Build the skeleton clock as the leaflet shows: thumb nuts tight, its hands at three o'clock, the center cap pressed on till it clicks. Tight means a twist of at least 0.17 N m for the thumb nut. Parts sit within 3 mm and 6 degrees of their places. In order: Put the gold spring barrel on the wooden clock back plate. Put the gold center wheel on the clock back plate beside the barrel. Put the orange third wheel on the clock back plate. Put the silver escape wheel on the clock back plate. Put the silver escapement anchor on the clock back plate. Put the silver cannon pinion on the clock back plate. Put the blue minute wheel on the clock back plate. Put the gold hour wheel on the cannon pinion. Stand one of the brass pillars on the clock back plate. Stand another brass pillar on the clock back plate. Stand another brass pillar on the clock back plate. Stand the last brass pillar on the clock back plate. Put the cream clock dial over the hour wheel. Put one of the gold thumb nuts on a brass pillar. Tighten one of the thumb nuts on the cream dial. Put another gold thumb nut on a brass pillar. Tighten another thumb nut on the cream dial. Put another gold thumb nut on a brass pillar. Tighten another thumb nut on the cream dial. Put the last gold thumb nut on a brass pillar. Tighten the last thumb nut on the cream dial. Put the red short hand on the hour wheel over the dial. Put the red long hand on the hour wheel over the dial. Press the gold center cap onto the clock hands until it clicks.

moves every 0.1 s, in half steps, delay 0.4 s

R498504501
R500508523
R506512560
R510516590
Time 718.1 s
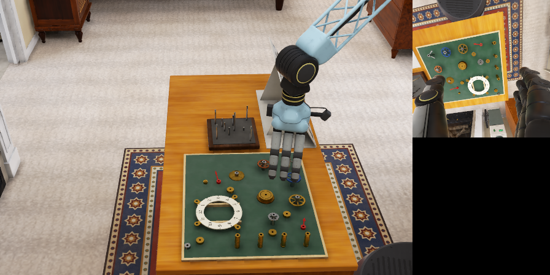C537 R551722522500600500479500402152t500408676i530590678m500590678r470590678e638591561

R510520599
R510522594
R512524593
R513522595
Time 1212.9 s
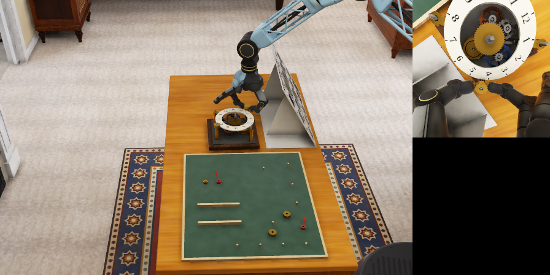C537 R535779661500600500414500551022t500476658i530624657m500522660r470620661e615638627

Rt500511494i500492506m500480489r500495504
R498502501500506500500i500492506m500482490r500491507
R497500499500516500500t500512495i500492506m500481490r500491506
R497500499500524500500i500492505r500493505
R497500499500528500500i500492505r500493505
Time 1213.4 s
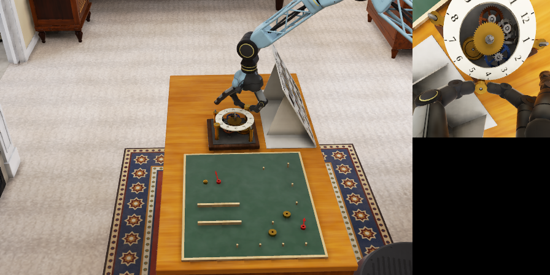C537 R535779661500600500414500551019t500477657i530618662m500519659r470619662e615638627

R498500501500528500500i500492505r500492505
R498502501500528500500i500492505r500496502
R498502501500522500500i500492504r500500499
Ri500492504m500481490r500498501
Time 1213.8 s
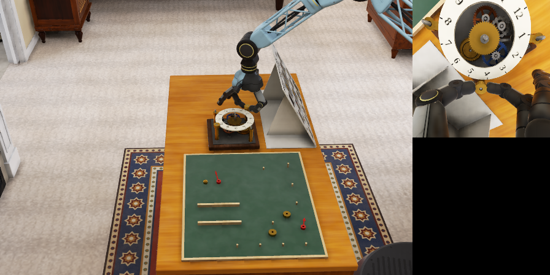C537 R535779661500600500423500563018t500478657i530608669m500519659r470609669e614638626

Ri500494503r500495503
hold
hold
hold
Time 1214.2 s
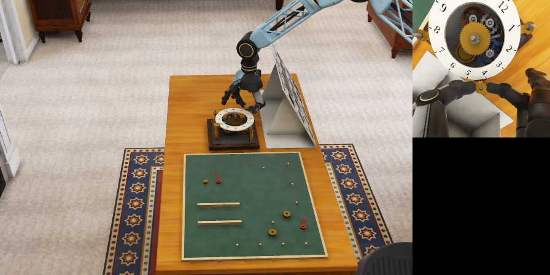C537 R535779661500600500432500574018t500478657i530599674m500519659r470605672e613638624

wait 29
R498502501500506500500
R498502501500512500500
R497502499500514500500
R497502499500514500500
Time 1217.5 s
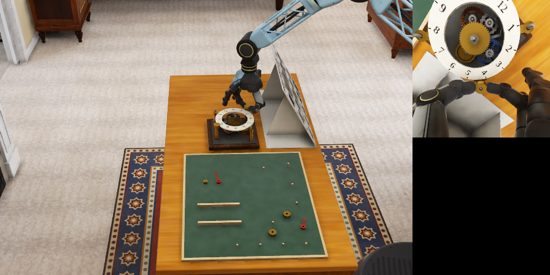C537 R535779661500600500432500573018t500478657i530595676m500519659r470599675e613638624

R498502501500514500500
R498502501499514498500
R498502501499510498500
hold
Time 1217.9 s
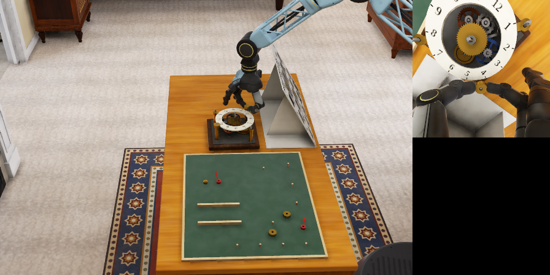C537 R535779661499600500439500579018t500478657i530595676m500519659r470599675e613638623

hold
hold
hold
hold
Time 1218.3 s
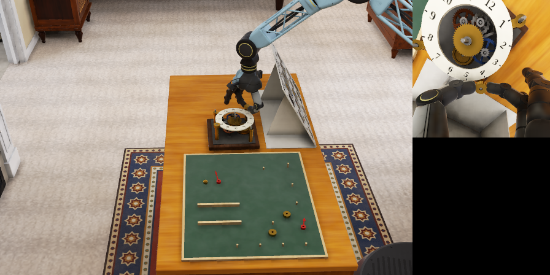C537 R535779661500600500443500582018t500478657i530594676m500519659r470599675e612638623

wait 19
Ri500499500m500481491
hold
hold
hold
Rt500506497m500490496
Rt500500499m500499500
Rt500499500m500500499
Rm500500499
Rt500499500m500500499
Rm500501500
Rt500495500i500502499m500505500r500502499
Rt500493500i500514493m500507500r500513492
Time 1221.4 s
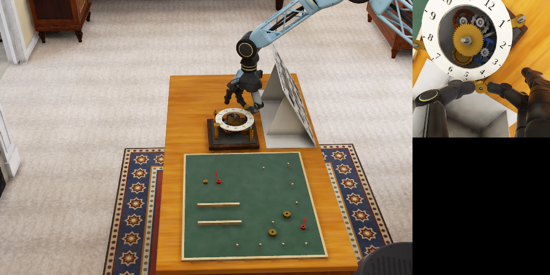C537 R535779661500600499443500582022t500476657i530594676m500521660r470599675e612638623

Ri500517491r500518488
Rt500498500i500520488m500503500r500517488
Ri500517488r500512490
Ri500512491r500508493
Ri500508494r500505495
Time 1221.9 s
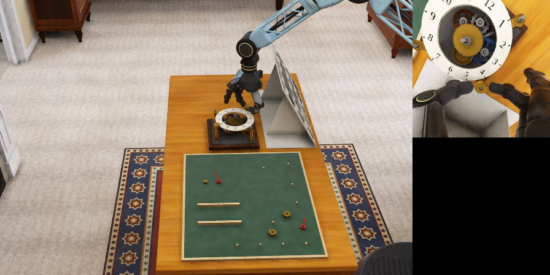C537 R535779661500600499443501582034t500470657i530605671m500527660r470610669e612638623

Rt500500501r500504497
hold
hold
hold
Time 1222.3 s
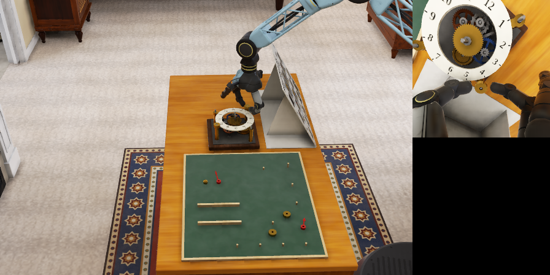C537 R535779661500600499443500582034t500470657i530623659m500528660r470623658e612638623

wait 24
R498496501
R498486501
R497464499
R496452498
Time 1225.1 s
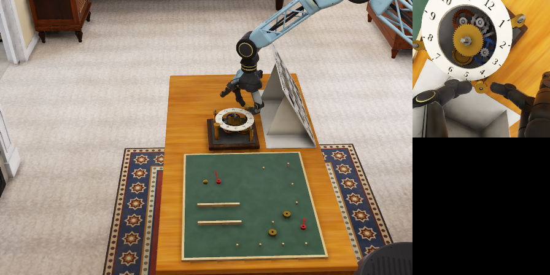C537 R535779661500600499443501582035t500470658i530624657m500528660r470625657e612638623

R496464498
R497486499
hold
hold
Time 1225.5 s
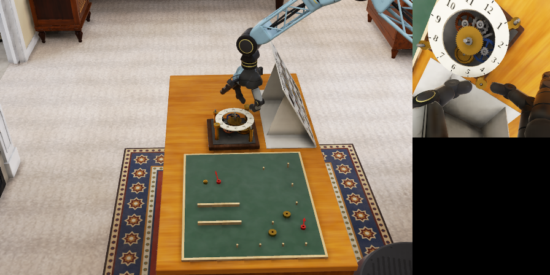C537 R535772661500600500443500582035t500470658i530624657m500528660r470625657e614634621

R496476481
R495454456
R494458431501502502500e522438459
R497486418502506499500e514450457
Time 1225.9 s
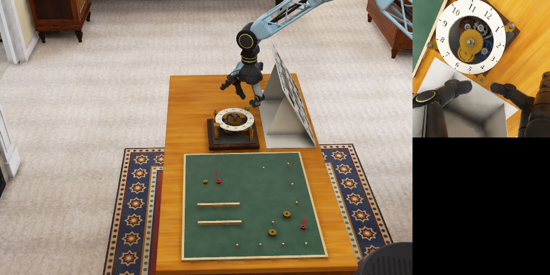C537 R535770661500600499443500582035t500470658i530624657m500528660r470625657e615632621

R497504413501508497500e507460454
R495506410499508498500e502464450
R496502412500506500500
R496504412500506500500
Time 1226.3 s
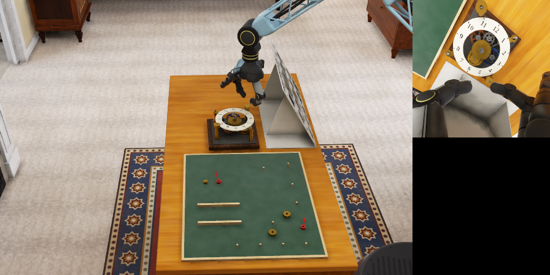C537 R535763649499600500445499583035t500470658i530624657m500528660r470625657e616625614

R495506410500506500500
R498504408500508500500
R498502408500508500500
R500504407500508500500
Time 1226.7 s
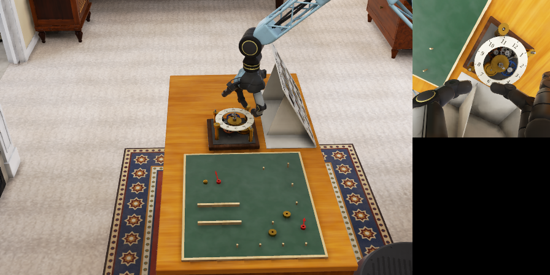C537 R535763631500600501449499586035t500470658i530624657m500528660r470625657e615620604

R508516402499508498500
R521526399499510498500
R527532397500512500500
R530532398500512500500e506476445
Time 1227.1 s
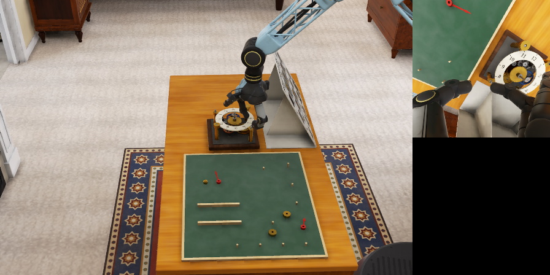C537 R535764610499600501455499589035t500470658i530624657m500528660r470625657e614616593

R530534398500512500500
R529534401500510500500
R531534400500510500500
R530532398500512500500
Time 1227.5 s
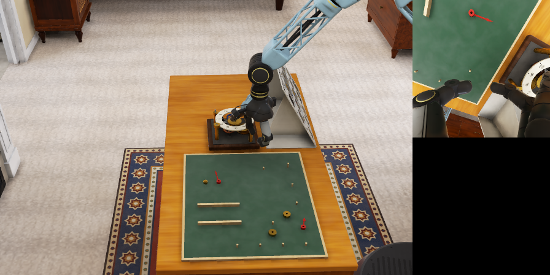C537 R541769589499600501462499592035t500470658i530624657m500528660r470625657e613613582

R531532400500512500500
R531532400500512500500
R529530401500512500500
R526530403500512500500
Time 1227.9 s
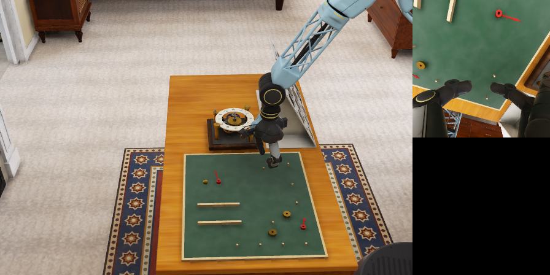C537 R547775572499600501469499595035t500470658i530624657m500528660r470625657e611612569

R522534412502508499500
R517540424500506500500
R516542434499506498500
R517538439500506500500
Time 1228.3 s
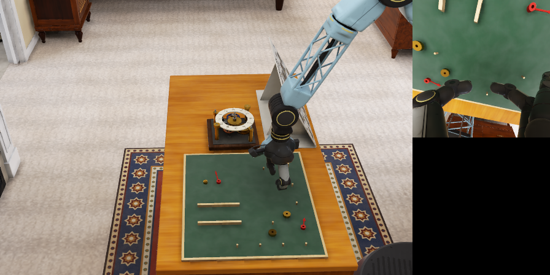C537 R554781550499600502478498597035t500470658i530624657m500528660r470625657e611613555

R514532445500504500500e500506461
R511528456
R504524479
R500518493
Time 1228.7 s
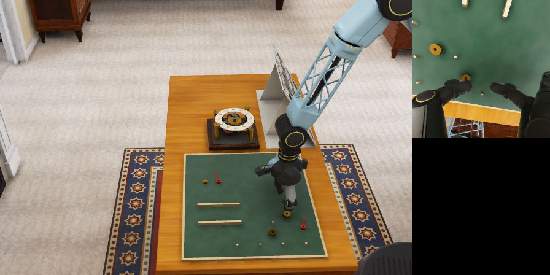C537 R557787538500600502481498598035t500470658i530624657m500528660r470625657e608617543

R500512500
hold
hold
hold
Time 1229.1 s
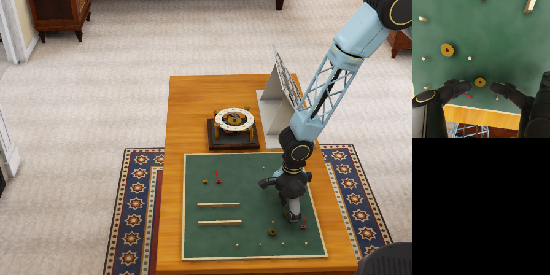C537 R559792532499600502482498598035t500470658i530624657m500528660r470625657e607619540

R497514499
R498526501
R500528500
R498518501
R500510500
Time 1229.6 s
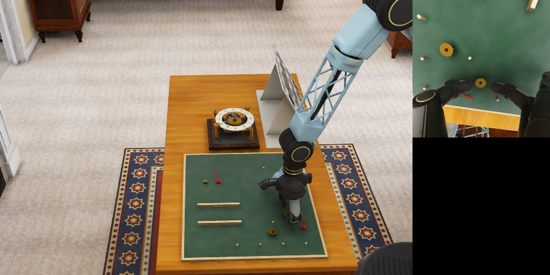C537 R559792532499600502482498598035t500470658i530624657m500528660r470625657e606620540

hold
hold
hold
Rt500502500m500499501
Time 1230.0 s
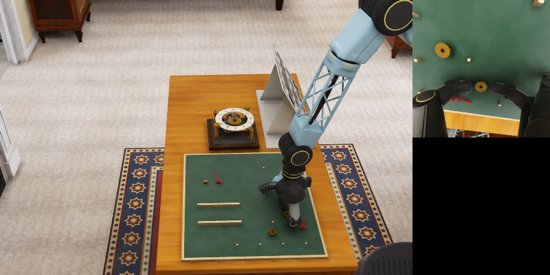C537 R560796532499600502482498598035t500470658i530624657m500528660r470625657e604623539

Rt500505500m500496501
Rm500495500
Rt500504500m500495500
Rt500503500m500495500
Rm500495500
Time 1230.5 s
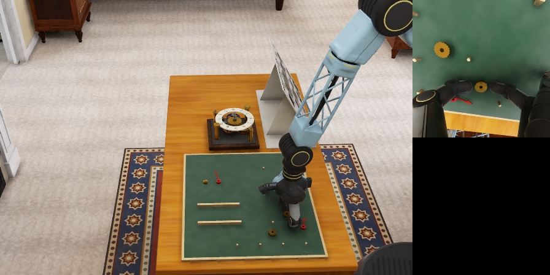C537 R560796532499600502482498598032t500472658i530624657m500527660r470625657e604623539

Rt500503500m500495500
Rt500499499m500498499r500499501
Rt500501498i500497503m500496497r500496503
Ri500493506r500492507
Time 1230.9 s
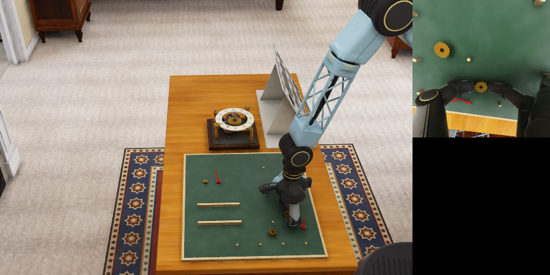C537 R560796532499600502482498598022t500476658i530624657m500521661r470625657e604623539

Rt500504499i500492506m500495498r500493506
Ri500492506r500492506
Ri500492506r500493505
Rt500503499i500492505r500493505
Ri500492505r500492505
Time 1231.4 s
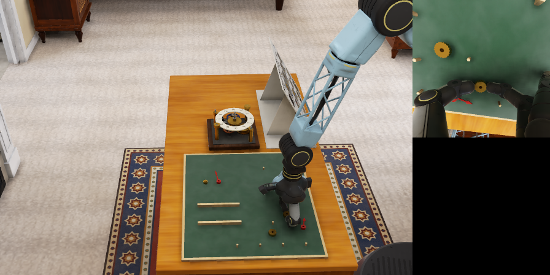C537 R560796532499600502482498598021t500475657i530620661m500520659r470620661e604623539

Ri500492505r500492505
Ri500492505r500492505
Ri500492505r500492505
R499502498
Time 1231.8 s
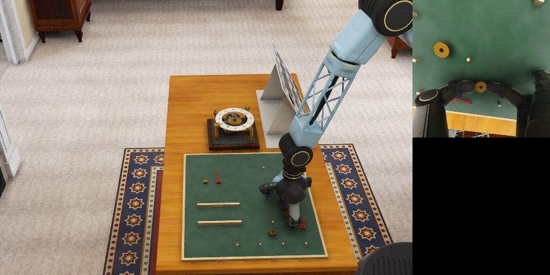C537 R560796532499600502482498598021t500476658i530613666m500520660r470614666e604623539

R499494498i500492505r500492505
R499488498
R498484501i500492504r500494504
R497482502
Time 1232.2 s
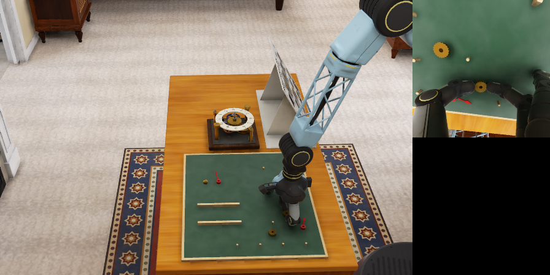C537 R560796532499600503482497598021t500476658i530610668m500520660r470610668e605622538

R497482502
R498488501
R498496501
Rr500501499
